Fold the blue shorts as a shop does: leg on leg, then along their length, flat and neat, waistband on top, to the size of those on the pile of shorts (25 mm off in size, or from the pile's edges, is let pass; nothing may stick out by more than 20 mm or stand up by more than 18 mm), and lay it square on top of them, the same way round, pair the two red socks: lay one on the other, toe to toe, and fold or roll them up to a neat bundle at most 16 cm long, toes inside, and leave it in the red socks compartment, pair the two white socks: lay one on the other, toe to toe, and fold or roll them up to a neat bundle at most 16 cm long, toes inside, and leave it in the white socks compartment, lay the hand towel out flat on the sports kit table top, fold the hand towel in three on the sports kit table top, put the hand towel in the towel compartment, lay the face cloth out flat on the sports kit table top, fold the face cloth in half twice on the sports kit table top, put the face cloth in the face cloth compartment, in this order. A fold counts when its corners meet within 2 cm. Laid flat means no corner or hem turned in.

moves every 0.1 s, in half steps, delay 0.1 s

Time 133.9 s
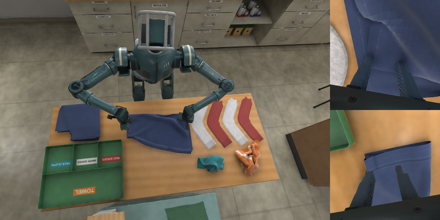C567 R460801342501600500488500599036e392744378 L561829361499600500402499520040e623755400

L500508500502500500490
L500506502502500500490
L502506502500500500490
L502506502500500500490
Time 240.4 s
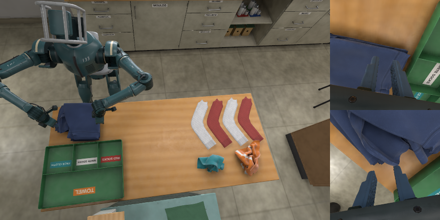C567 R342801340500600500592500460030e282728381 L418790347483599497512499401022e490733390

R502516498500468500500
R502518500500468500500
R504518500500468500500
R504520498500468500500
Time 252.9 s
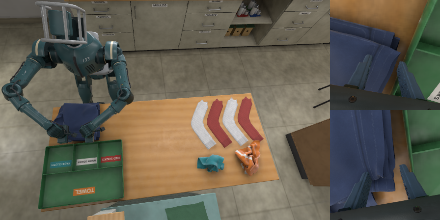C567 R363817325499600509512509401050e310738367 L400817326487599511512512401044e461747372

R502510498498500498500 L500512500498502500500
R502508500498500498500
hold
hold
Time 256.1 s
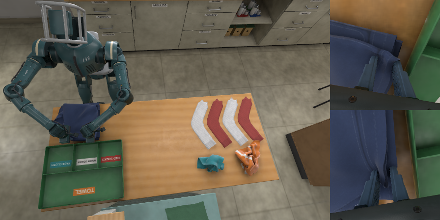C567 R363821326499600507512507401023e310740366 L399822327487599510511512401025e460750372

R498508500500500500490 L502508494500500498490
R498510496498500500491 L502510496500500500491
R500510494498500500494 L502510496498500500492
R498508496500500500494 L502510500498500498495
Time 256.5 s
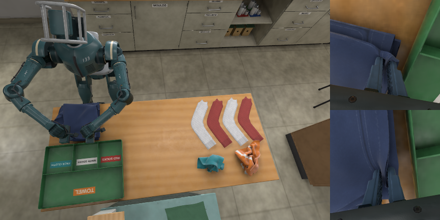C567 R363821326499600507512507401007e310740366 L399821327486599510511512401009e460750371

L502510500500500498495
R498508496
hold
R498508496498500502490 L504512496
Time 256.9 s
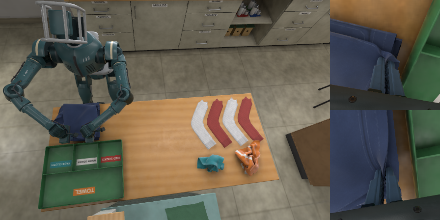C567 R363821326500600507512507401006e310740366 L399821327486599510511512401004e460750372

L504510496
L504510494500498498490
R498510496500500500500
hold
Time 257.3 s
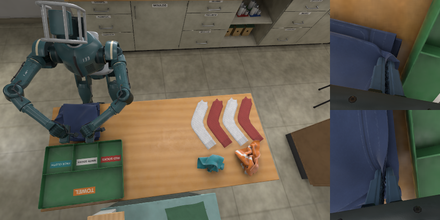C567 R363821326499600506512507401005e310740366 L399821327486599510511512401003e460750371

hold
R500498496502500500500 L506500498
R500486498 L506488502502500498500
R500472500504500502500 L504474504
R498458506506500502500 L502460504504498500500
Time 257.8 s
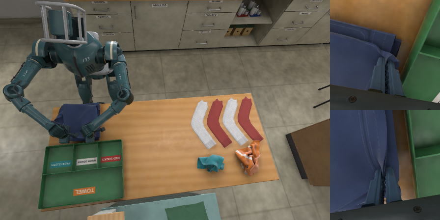C567 R363820326499600508512508401005e310740367 L400820327487599511511512401003e461749372

R498456508508500502500 L504456504504498500500
R498458508508500502500 L504456504504500500500
R498468506 L502464506504500500500
R496478504504500500500 L500476506
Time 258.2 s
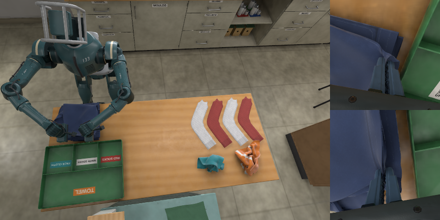C567 R363812327498599512512512402005e310736367 L400811328487598513512515402003e462745372

R496488502 L500490504
hold
hold
hold
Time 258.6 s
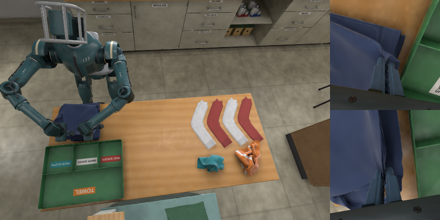C567 R363808328499599514512514402005e309734367 L400808329487598514512516402003e462743372

R500488506498500502500 L500488508498500498500
R500472512496500502500 L500474518496500498500
R498458520494500500500 L500458524494500498500
R498452524494500498500 L498452526492500500500
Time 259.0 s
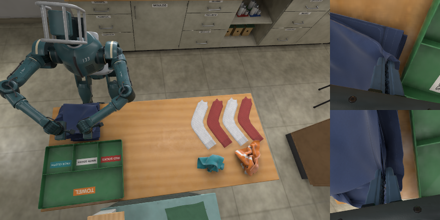C567 R363804329498599512512512401005e308732368 L400804331487598512512514402003e464742373

R498448526494500500500 L496448528492500498500
R498446526494500500500 L496446528492500498500
R498446524494500500500 L494446530492500498500
R500446524494500500500 L494448528492500500500e512462514
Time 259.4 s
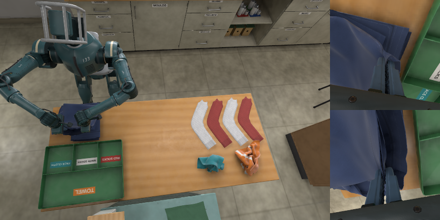C567 R362793335499600506512507401005e303725372 L399793337488599505512507401003e468735376

R500446522492500500500 L496448526492502500500
R498446522492500498500 L498448522492502498500
R498446522492500498500 L496448522490500498500
R496446520490500498500 L494446522488500498500
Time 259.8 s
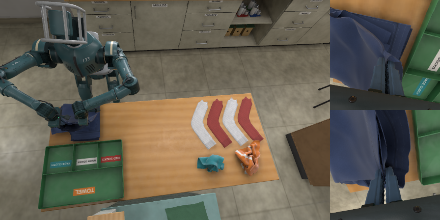C567 R362782340499600501512501401005e299718376 L398782343489599499512500401003e471727379

R498446522488500498500 L498444522486500498500
R498446524486500498500 L500442520486500498500
R498444524486498500500e484462530 L500444520486500498500
R496442522486500500500 L498444522486500498500
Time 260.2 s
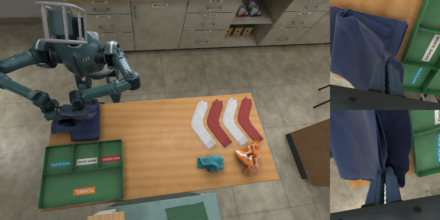C567 R362771344500600491512491401005e295712381 L398770347490599489512490401003e473720382

R498440522486500498500 L498444522486500498500
R502442518486500498500 L498444520486500498500
R502442512486500498500 L500442514486500498500
R502440506486500498500 L500440508486500498500
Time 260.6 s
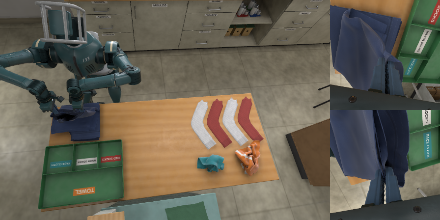C567 R362758349501598481512481403005e292705387 L398758352491597479512480403003e474713386

R502440500486500498500 L500442502486500498500e496466520
R504442498486500498500 L500444496488502498500
R508442496486500498500 L504444492488502498500
R510442494486502498500 L508442490486500498500
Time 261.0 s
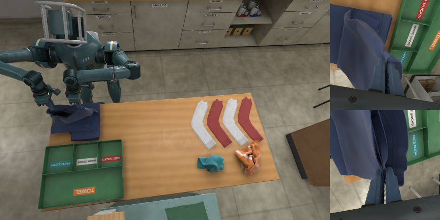C567 R362746349503596471511471405005e292700392 L398745352492595470510471405003e473707390

R510440492486502500500 L508440490486500498500
R510440490486500500500 L506440488486502498500
R508440490486500498500 L506440486486502498500
R506442492486502498500 L508440486486502498500
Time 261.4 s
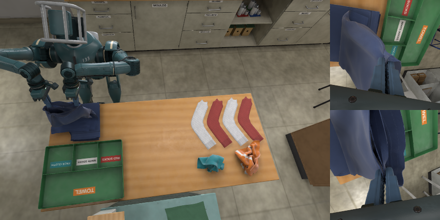C567 R364733347503593462511462408005e294696394 L399733349493592461509461408003e473703393

R504442490486502498500 L508440488488500498500
R506444488488500498500 L510442488488500500500
R508442486488500498500 L510440486488502500500e494480518
R512438484488502498500e526478514 L510436482488502498500
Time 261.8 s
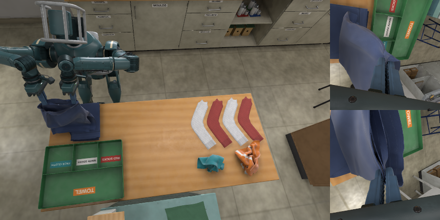C567 R365721345504589454509454412005e296692397 L401720347493588453509453412003e472699396

R512434482488502500500 L508434480488500498500
R510434478490502500500 L508436478488500500500
R512444474490500498500 L510446474490502500500
R514452472488500498500 L512454470490502498500
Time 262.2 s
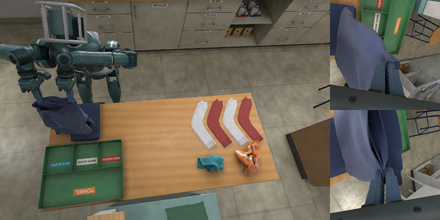C567 R368708340504585448508448415005e302688399 L403707342493584446508447416003e469695399

R516470470488502498500 L512468468490500498500
R516482470490502500500 L514478464490502500500
R518490464492502500500 L518488458492502500500
R520492456494502500500 L520492454494502500500
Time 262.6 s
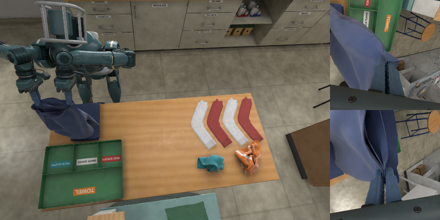C567 R371702334504581442507442419005e308687398 L406700335493580441506441419003e467694398

R522494450494504500500 L522494452494502500500
R522494448494504500500 L522496450494502500500
R524492448494502498500 L526496446494502500500
R524492448494502498500 L526496446494504500500
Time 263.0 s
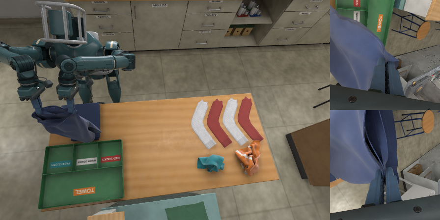C567 R376701323502580440505440420005e317688394 L410699325492578438505439421003e467696396

R522494450494502500500 L526498446
R522496454494502500500 L522500450494502498500
R518496460494502500500 L518500456
R514496468 L514498466
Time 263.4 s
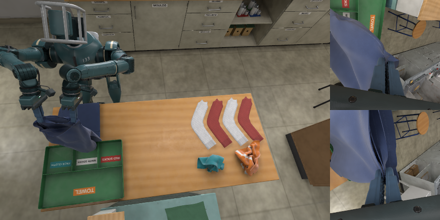C567 R380700313502578437504437422005e327691391 L415699313491576436503436423003e466699393

R508496482 L508498480498500500500
hold
hold
hold
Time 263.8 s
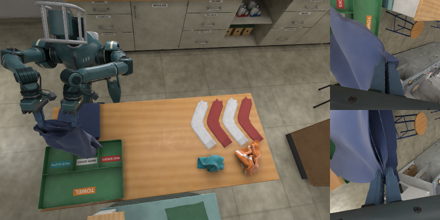C567 R382699309502577436504436423005e333692389 L417699310491576435503435424003e464699392

L500500502
hold
hold
hold
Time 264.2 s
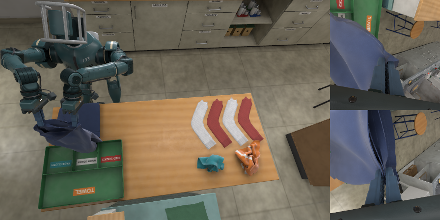C567 R381699310502577436504436423005e332692389 L417699310492576435503435424003e464699392

hold
R500500500498500500500
hold
hold
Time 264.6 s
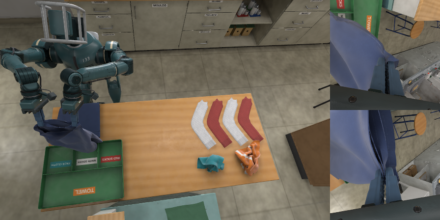C567 R382700310502577436504436423005e332692389 L417699310491576435503435424003e464699392

hold
hold
hold
hold
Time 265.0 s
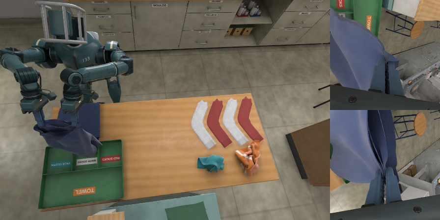C567 R381700310502577436504436423005e332692389 L417699310491576435503435424003e464699392

hold
hold
hold
hold
